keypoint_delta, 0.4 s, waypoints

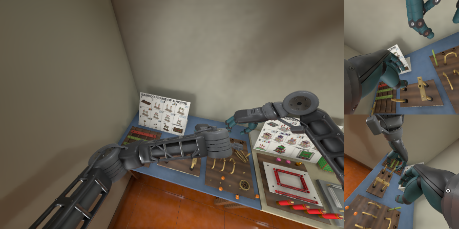R 286 438 274, 1 100 0, -94 1 33, 36, tips 15 21 124, 24 73 126, 7 72 126, -10 40 66. L 142 501 264, -1 100 3, 1 3 -100, 31, tips 15 -24 124, 24 -70 125, 6 -69 125, -10 -40 66. Base. Camera 856, 0 76 65, 100 0 0

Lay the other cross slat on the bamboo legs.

R500500500496499502504499499t500500500i500500500m500500500r500500500 L361575520524500500477500498t500501500i500500500r500500500
